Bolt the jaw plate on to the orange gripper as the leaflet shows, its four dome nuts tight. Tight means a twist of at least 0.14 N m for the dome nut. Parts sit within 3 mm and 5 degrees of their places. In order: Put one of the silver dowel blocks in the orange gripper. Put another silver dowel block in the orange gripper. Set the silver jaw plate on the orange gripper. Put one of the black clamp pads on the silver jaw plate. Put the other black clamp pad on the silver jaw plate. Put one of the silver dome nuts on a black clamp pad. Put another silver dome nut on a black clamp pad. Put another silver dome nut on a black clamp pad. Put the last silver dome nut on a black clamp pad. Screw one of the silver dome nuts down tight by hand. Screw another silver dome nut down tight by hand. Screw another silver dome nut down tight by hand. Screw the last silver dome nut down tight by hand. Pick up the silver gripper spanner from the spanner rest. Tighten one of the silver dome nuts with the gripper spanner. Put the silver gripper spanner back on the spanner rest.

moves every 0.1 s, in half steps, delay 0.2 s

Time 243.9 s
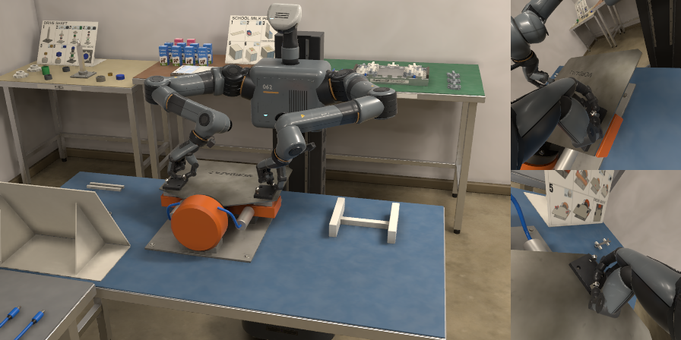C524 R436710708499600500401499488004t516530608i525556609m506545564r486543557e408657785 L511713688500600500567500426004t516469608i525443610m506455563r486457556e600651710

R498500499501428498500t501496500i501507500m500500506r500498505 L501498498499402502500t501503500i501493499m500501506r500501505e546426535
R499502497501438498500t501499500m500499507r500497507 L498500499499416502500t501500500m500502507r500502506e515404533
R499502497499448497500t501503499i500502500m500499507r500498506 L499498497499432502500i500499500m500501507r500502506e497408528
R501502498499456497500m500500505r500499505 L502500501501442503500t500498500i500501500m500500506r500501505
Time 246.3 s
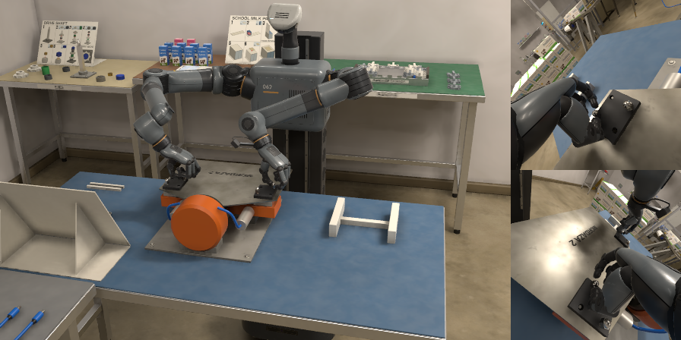C524 R438710705500600499600500493008t517529607i525564609m506544575r487540566e407653791 L513713688500600500422500563008t517471607i525436609m506456574r487460566e578634711

R499500502503484502500
hold
hold
hold
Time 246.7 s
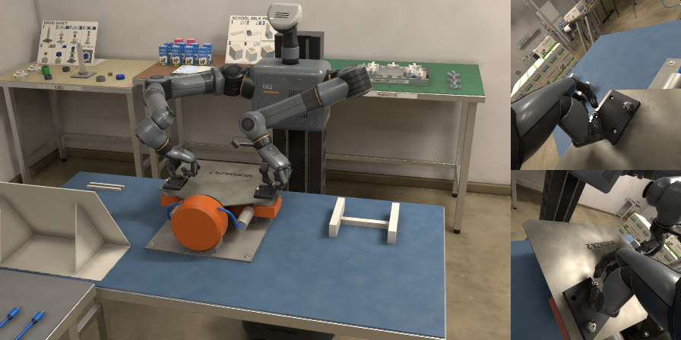C524 R438710706501600500596499528008t517529607i525564609m506544575r487540566e409656782 L513713688500600500422500563008t517471607i525436609m506456574r487460566e578633711

hold
R502504501t500502500i500497500 L501504498t501498500i500503500
R502508501t500504500i499495500 L500506500t501496500i500505500
Lt500499500
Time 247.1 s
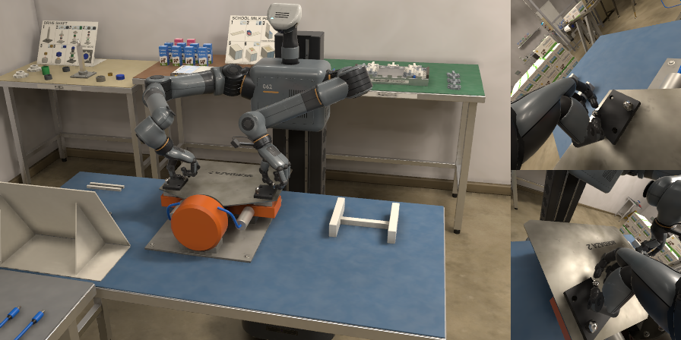C524 R438710706500600500596500528008t517529607i525564609m506544575r487540566e410656782 L513713688500600500422500563008t517471607i525436609m506456574r487460566e578633711

Rt500498500i499495500 Lt500502500i500505500
Ri499495500 Li500505500
R502500501500506500500i500495500 L503500499500508500500i499505500
R498500499499534502500t501500500i500500499 L501500498500546500500t500498499i500501499
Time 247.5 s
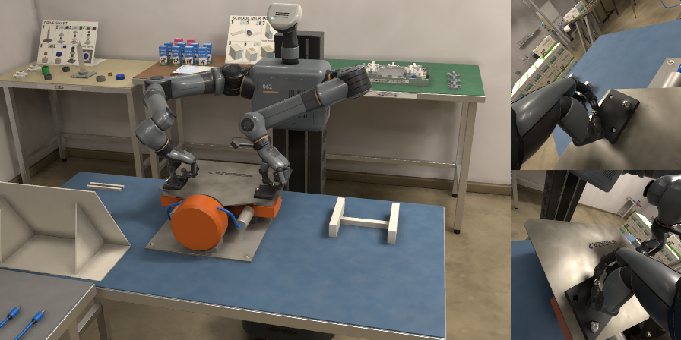C524 R438711706500600500596500528004t517531608i525558609m506544575r487540566e410656782 L512714688500600500422500563005t517470608i525441609m506456574r487460566e577634711

R496500500499564502500t501504499i500498498m500500499r500500499 L499500497500586500500t501495498i500502498m500500498r500499498
R496500500499578502500t501507498i500495497m500500497r500500497 L498500499498608499500t501494498i500502498m500500497r500500497e583482513
R497500498499582502500t501508497i500493496 L500500500498612499500i500503498m500500497r500500497
R497500498497582501500t501508497i499492496m500500497r500500497e486468569 L500498500500614500500t501495498i500504497m500500497r500500497
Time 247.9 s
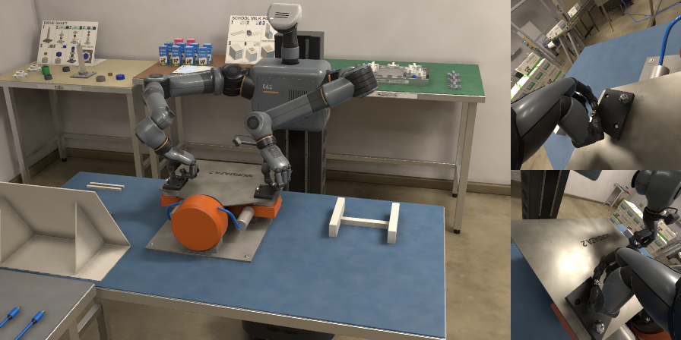C524 R438711706500600500600500504004t517530607i525556608m506544574r487540566e407655788 L513714687500600500446500584004t517470607i525444608m506456574r487460566e584633711

R496500500497582501500m500500497r500500497 L498500499500614500500t501494498i500505497m500500497r500500497
R496498500497582501500t502510497i499491496m500500497r500500497 L498500499499614502500t500493498i499506497m500500497r500500497e588502532
R493500500499580502500m500500497r500500497 L498500499499610502500t500493497i499507496m500500497r500500497
R493500500499570502500m500500497r500500497 L497498501500596500500m500500497
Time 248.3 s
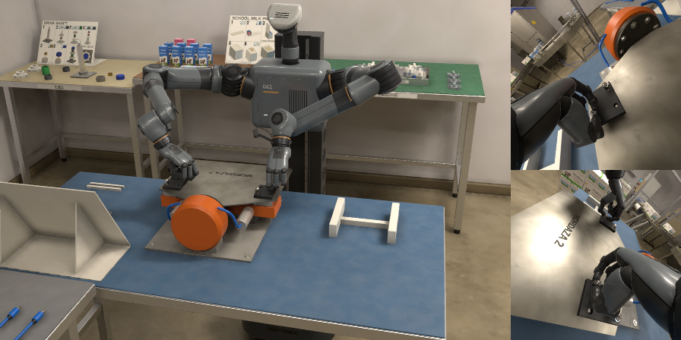C524 R437711706499600500585501447001t517531607i525555608m506544570r487540562e405649802 L512714687501600500526499597002t518468607i525444608m506456570r487460562e603631715

R496500500499560502500t502509496m500500497 L499500502502582501500t501492497i499510495m500500497r500499498e507466519
R496500500497554501500 L500500500502574501500m500500497r500499498
R497500501497546501500i499490495m500500497r500501499 L498498499500564500500t502492498m500499498
R497500501498540499500 L499498497499552502500i499509496m500499498r500499499e481482500
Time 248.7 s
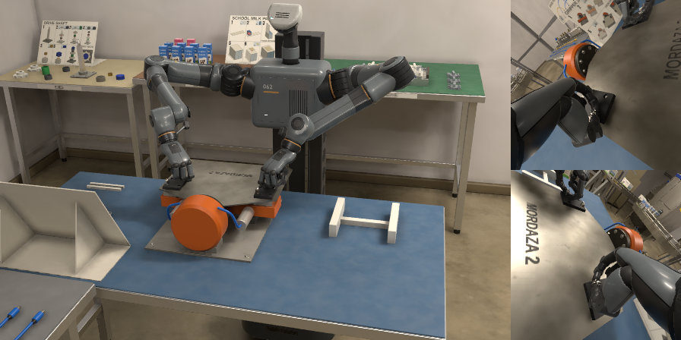C524 R436711706499600501547501412001t517532607i525555609m506544567r487540559e405645811 L512714687501600500583499556000t516467606i525444608m506456566r487459559e612628720

R497500501500536500500 L499500497499548502500t503492497e505526489
R497500501499534502500t503509496m500501499r500501499 L501500498500546500500e520560482
R496500500499538502500 L501500498501552498500e516576477
R496500502502550501500 L500502500501570498500e506596471
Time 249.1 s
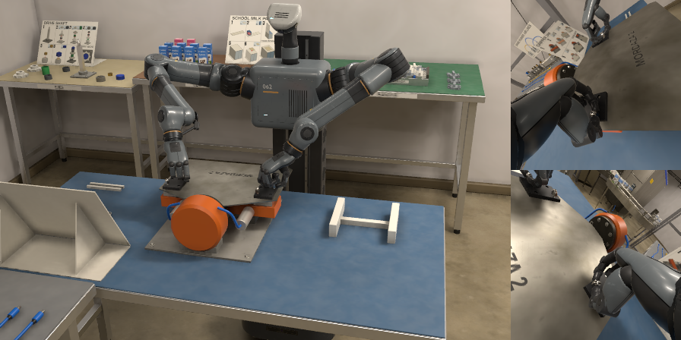C524 R436711706500600500518500402001t516532607i525555609m506544564r487541558e405644814 L511714687500600499599500517001t516467607i525445608m506455563r487458557e609625720

R496500502502564501500 L500502500501588498500
R496500502499572502500 L502502501503598499500
R496500502499578502500e498518461 L501500503503604499500
R498500503499580502500 L499500502503574499500
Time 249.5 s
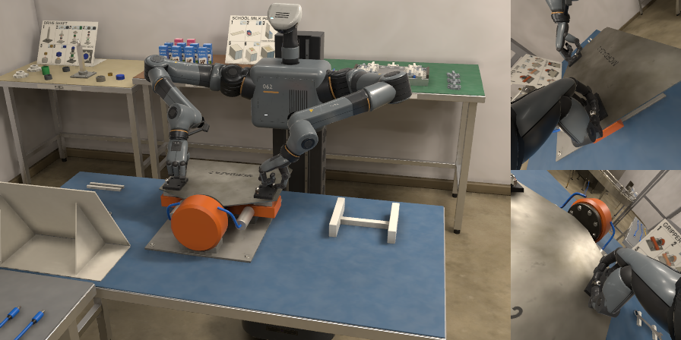C524 R436711706500600500482500402001t517532607i525554609m506545563r487542557e405646813 L511714687500600499595499468001t516467607i525445608m506455563r487458557e609642714

R498498503499582502500 L500500500503534499500
R500498504499582502500
R500498504502582501500
R500498504502580501500e518522424 Le500502500
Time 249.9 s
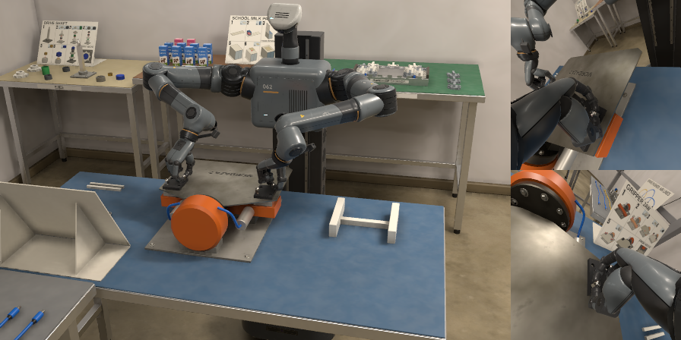C524 R435711707500600499430499428002t517531608i525554609m506545563r487542557e404651803 L511714688499600500566501425001t516467607i525445608m506455563r487458557e599649710

R502498504501578503500
R501496503501554503500
R501496503502522501500
L500500500
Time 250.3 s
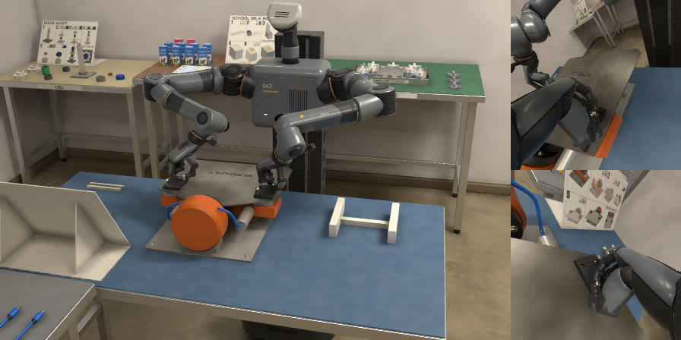C524 R436712708500600499402500480002t516531608i525554609m506545563r487542557e407657788 L511714688500600501565500424001t516467607i525445609m506455563r487458557e599649710

R500498500500500500500
hold
hold
R500494500t502507497i500495496r500501500 L500496500t502495498i499506497
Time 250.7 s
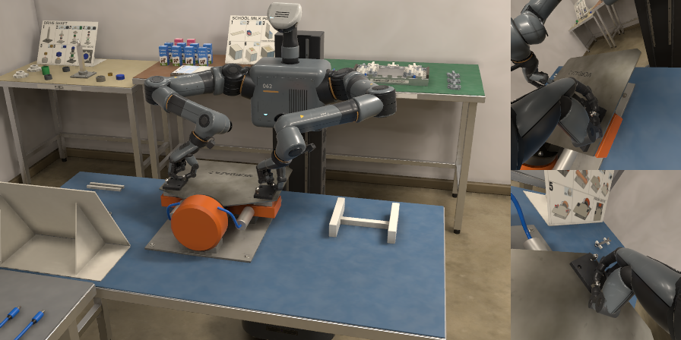C524 R436711708500600500401500490002t516531608i525554609m506545563r487542557e408658785 L511714688500600500566500424001t516467607i525445608m506455563r487458557e599650710

R500490500t500501500i500499500r500501500 L500494500t500499500i500501500
Rt500499500i500501500r500499500 L500494500t500501500i500499500
R500494500500494500500t500499500i500501500r500499500 L500494500498492499500t500501499i500499499
R500498500500466500500t500498499i500502499 L501496498498454499500t500502499i500499499
R498500499501438498500t500497499i500502499 L501500498500414500500t500503500i500498500e565468528
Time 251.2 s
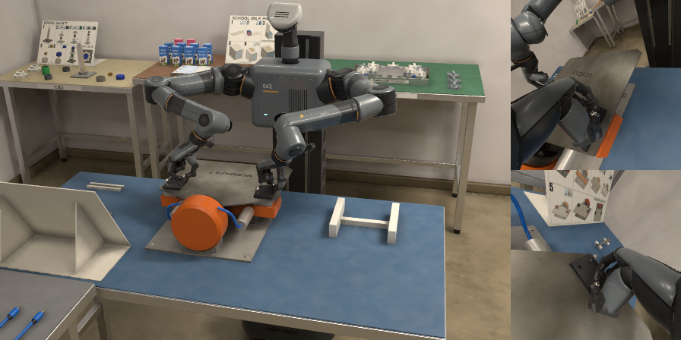C524 R436711708500600500401500489004t516529609i525555610m506545563r487542557e408657785 L511714688500600501566500424003t516468608i525443610m506455563r487458557e599649710

R498500499501428498500t501495501i501508500m500499503r500499503e482472564 L504500498499400502500t501504501i501494500m500501503r500501503
R500500500499430497500t501497500m500499507r500499505 L503498499499402502500t501502501i501493500m500500506r500501505e548434536
R501500498499440497500t501501500m500498507r500499505 L500498500501418503500t501500500m500499507r500502506e521418531
R498504499501452498500t501504499m500500507r500500506 L499500502500434504500i500499500m500500506r500501506e500416528
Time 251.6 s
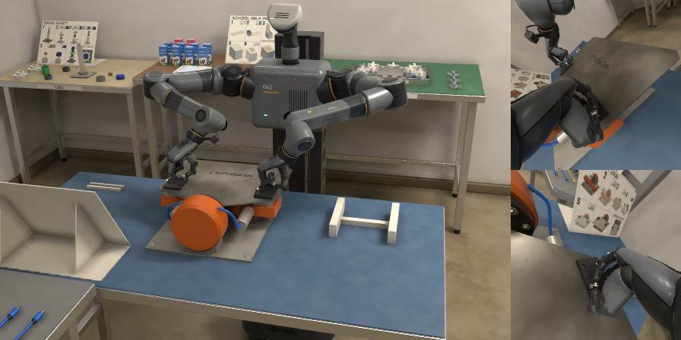C524 R435710707499600500411500454009t516526608i525558609m506545564r487541558e406654794 L511713687501600500594499466008t516471607i525440609m506455564r487458558e609643714

R498502499501460498500m500500505r500500505 L500500500499446502500m500501505e485424524
R500502500499462497500 L502500501499450502500m500501504r500500503e480438521
R501500498498462499500 L503500502502450501500
R501500498498458499500t500501500m500500501 L502500504502444501500
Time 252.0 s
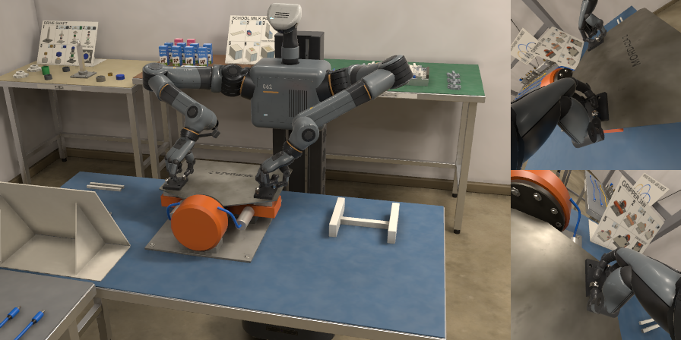C524 R435710707499600501434500425009t517528608i525564609m506543573r487540565e404650803 L511713686501600500598499518010t517472607i526436609m506456572r487460565e610627720

R501500498501454498500 L503500499500436500500
R501500498501452498500 L502498497499430502500e508526491
R501500498501442498500 L501498498499416502500
R501502498501428498500 L501500503499400502500e456508476
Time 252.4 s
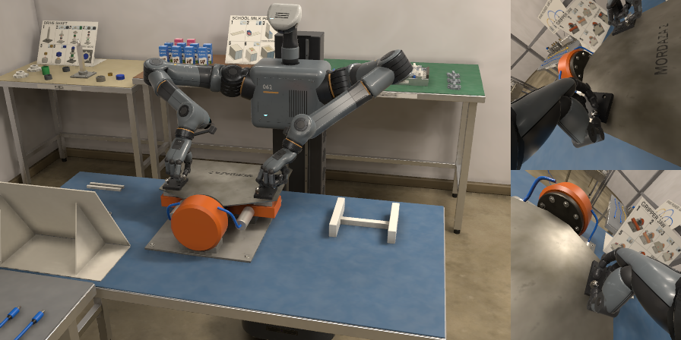C524 R435710707499600500461500408008t517529607i525564609m506543575r487540566e404647810 L512713687501600501583499556009t517472607i526436609m506456574r487460566e611626721

R499500497499422497500 L501500503499392502500
R500500496499422497500 L502500501499392502500e416492472
R501500498501424498500 L502500501500394500500
R504498498501422498500 L501500503501392498500
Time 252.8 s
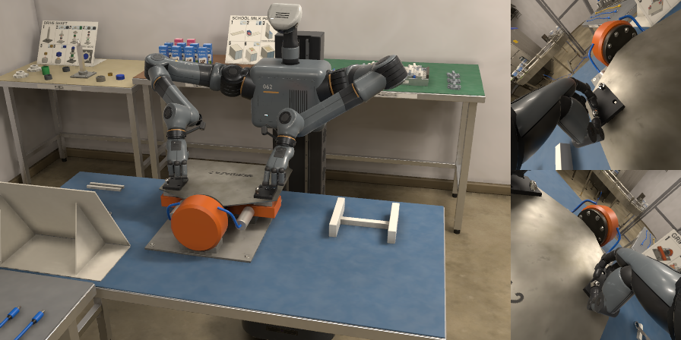C524 R436710706499600500510500401008t517529607i525564609m506543575r487540566e405644814 L512713687500600500527500596009t517472607i526436609m506456574r487460566e604628716

R505500499501420498500 L501502505503392499500e403506486
R507498500501418498500 L499500506503390499500
R506498501502418497500 L499498506501416498500
R506500501502416497500 L500500504502460497500
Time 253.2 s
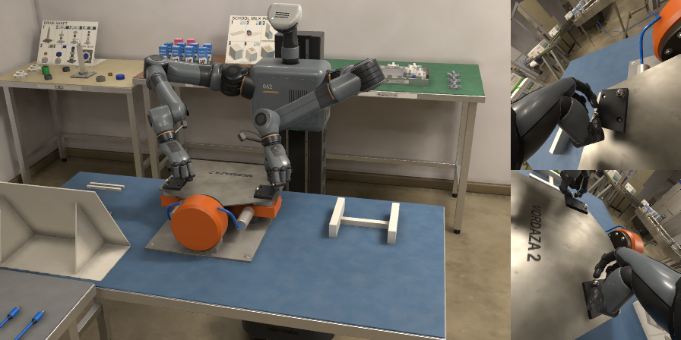C524 R436710705499600499562500421008t517529607i525564609m506543575r487540566e405645809 L513713687499600500451500587009t517472607i526436609m506456574r487460566e585628712

R506500501503416499500
R505498503502418501500
R504498505503418499500e519520430
R502500504503418499500
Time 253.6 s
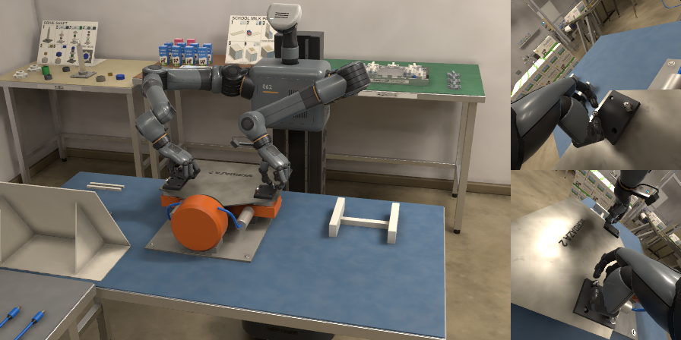C524 R437710705500600499596500471008t517529607i525564609m506543575r487540566e405651797 L513713688500600500422500562009t517472607i526436609m506456574r487460566e576630712

R501500503502438501500
R501500503503472502500
hold
hold
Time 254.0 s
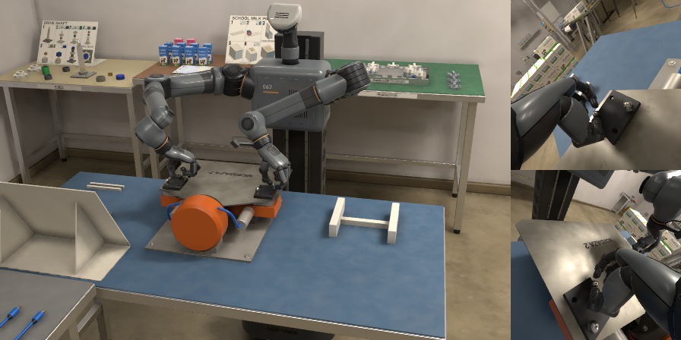C524 R438710706501600499597499524008t517529607i525564609m506543575r487540566e409655784 L513713688500600500422500563009t517472607i526436609m506456574r487460566e576630712

hold
hold
Ri500499499 L500502500
R500504500t500504500i500494499 L500504500t500496500i499505500
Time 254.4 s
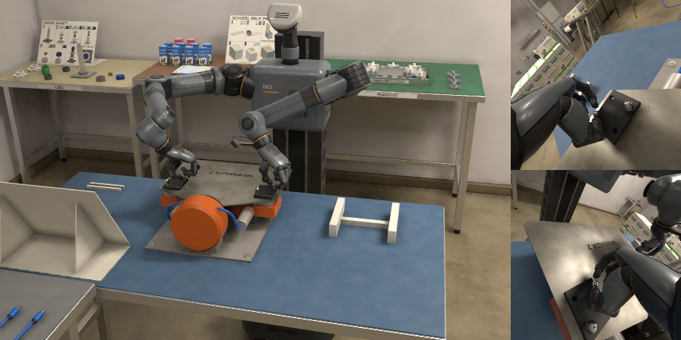C524 R438710706500600500596500527008t517529607i525564609m506543575r487540566e409656783 L513713688500600500422500563009t517472607i526436609m506456574r487460566e576630712

R500508500 L500506500
L500506500i499505500
R502502501t500497500i500496500 Lt501503500i500505500
Rt500497500i500496501 Li500505500
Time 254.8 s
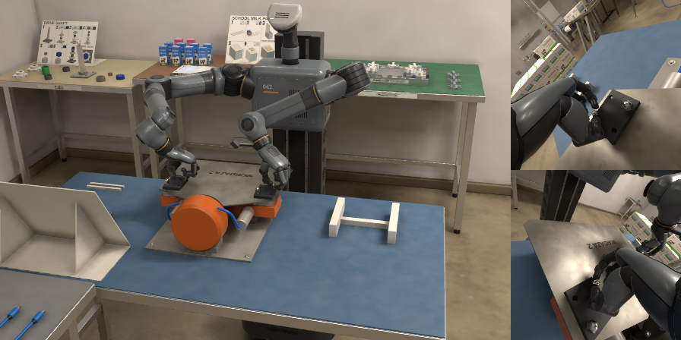C524 R438711706500600500596500527003t517531608i525559609m506543575r487540566e410656782 L513714688500600500422500563005t517469607i525440609m506456574r487460566e576631712

R502500501500504500500t500501499i500499499 L502500501500508500500t501501500i500500499
R498500499499532502500t501506498i500497497m500500498r500500498 L500500500500546500500t500496499i500502498m500500499r500500499e530486504
R497500498499564502500t501507497i500496496m500500497r500500497 L499498497500588500500t501494498i500504497m500500497r500500497
R498500499497580501500i500496498m500500497 L501498498500608500500i500504498e584484511
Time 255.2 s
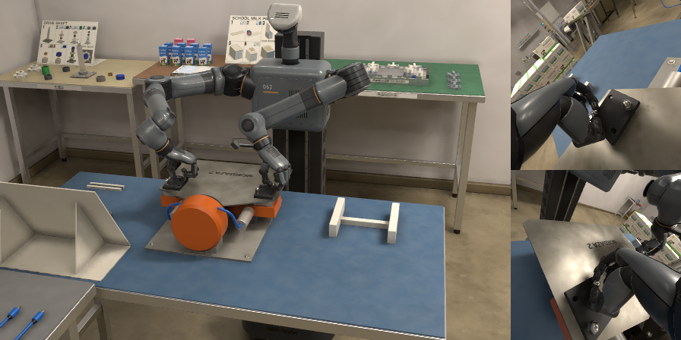C524 R438711706500600500596500526004t517529608i525556609m506543575r487540566e409656783 L513714688500600500424500564005t518471607i525444609m506456574r487460566e576631712

R498500499497582501500t501505498i500495497m500500497r500500497 L501498498499612502500i500504498m500500497r500500497
R498500499500582500500t502506498i500494497m500500497r500500497 L499498497499614502500t500495498i500505497m500500497r500500497e601498522
R496500500500582500500t502507498m500500497 L498500499499614502500t500494498m500500497r500500497
R496500500497582501500t502507497m500500497r500500497 L498498499500614500500t500493497i499506496m500500497r500500497e587504530
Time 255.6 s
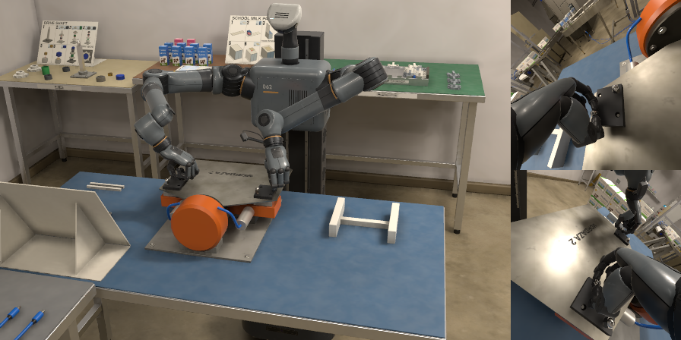C524 R437711706499600500597501475001t517532606i525556607m506543571r487540563e406652795 L512714687501600500484500599002t518469607i525444608m506456571r487460563e592628713

R496500500498580503500t502509497i500492497m500500497 L500498500500610500500t501492497i499507496m500500497r500500497
R497500501499570502500m500500497r500501497 L498498499499596502500t501493497m500500497e537486525
R497500501497560501500m500500497 L500500500501582503500t502492497i499510496m500500497r500499498e505464519
R497500501497554501500 L500500500502574501500m500500497
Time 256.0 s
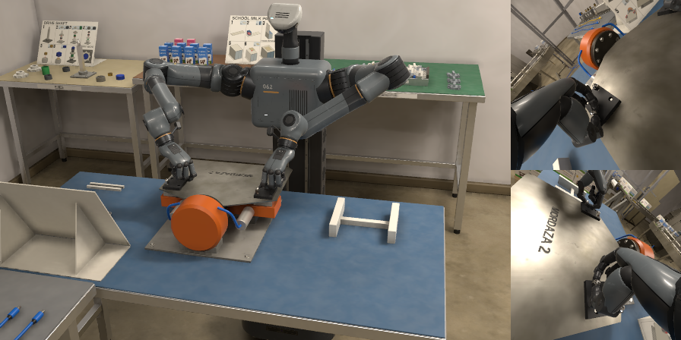C524 R436711706499600501566501424000t517533607i525556608m506543567r487540559e405646808 L512714687502600500562499579001t517467606i525444608m506456567r487460559e609629719

R497500501500544500500t502509496i499492496m500501498r500501499 L498498499500560500500m500499498r500499499e466452510
R497500501500536500500 L499498497499548502500t502492497i499509495r500499499e480482502
R498500499499532502500 L499500497499542502500e505522491
R498500499499530502500 L501500498500542500500
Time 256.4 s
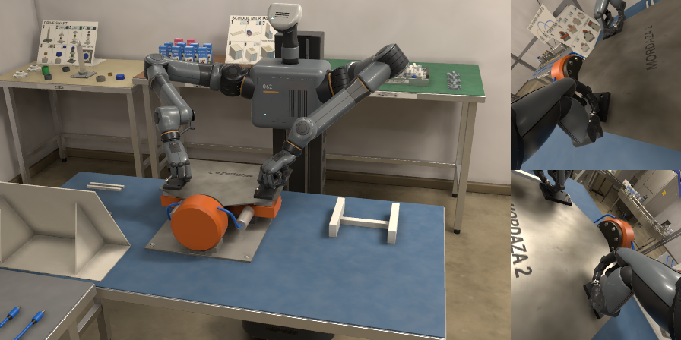C524 R436711706500600500531500405000t517532607i525555608m506544564r487542557e405644813 L511714687501600500594499535000t516467607i525445608m506456564r487459557e606620722

R498500499500530500500 L500500500501544498500e525570478
R497500501500540500500 L501500498499554497500
R497500501499554502500 L501500498498572499500
R497500501499564502500e498506485 L500500500500588500500
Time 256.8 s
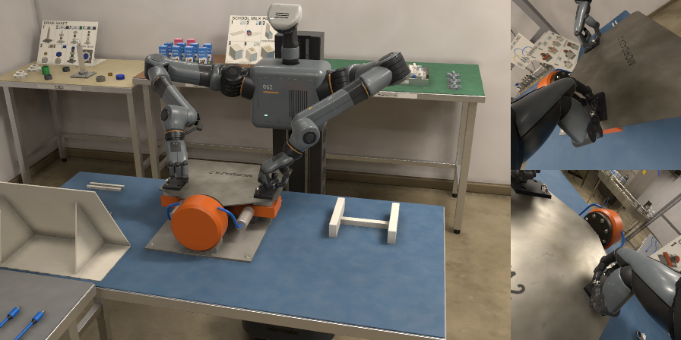C524 R436711706500600500509500400001t516532607i525555608m506544563r487542557e405644814 L511714687500600500600500504001t516467607i525445608m506455563r487458557e609628719

R496500502500572500500 L500500500501600498500
R496498502500578500500 L500500500501598498500
R498498503499582502500 L500500500503562499500
R498498503501582503500 L500500500501522498500
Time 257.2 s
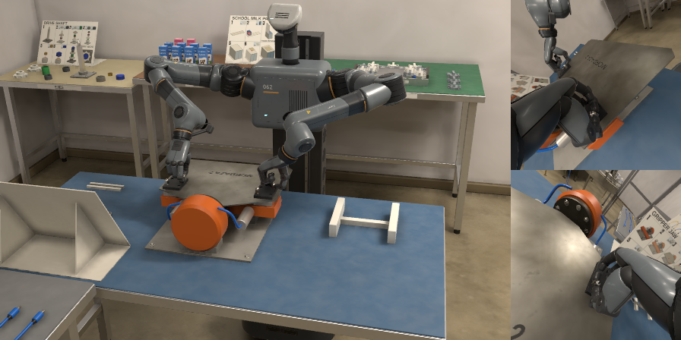C524 R436711707500600500465500406001t516532607i525555608m506544563r487542557e405646811 L511714688500600499584500446001t516467607i525445608m506455563r487458557e604642712

R500498504501582503500
R501498503501580503500
R501498503501580503500e521524424 L498500499500500500500
R501498503501574503500
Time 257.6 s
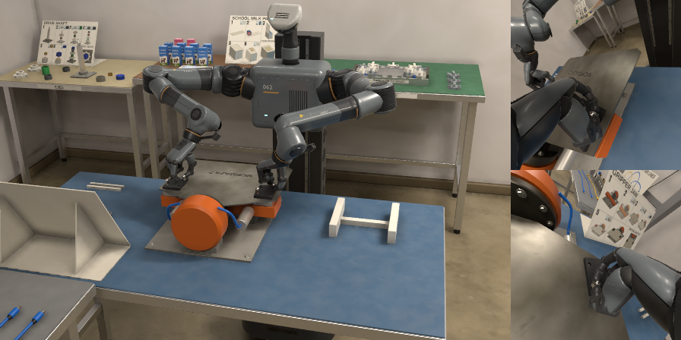C524 R435711707500600499418500443001t516532607i525555608m506544563r487542557e405653798 L511714688500600500566500425001t516467607i525445608m506455563r487458557e598646710

R501498503502546501500 L500500500
hold
hold
hold
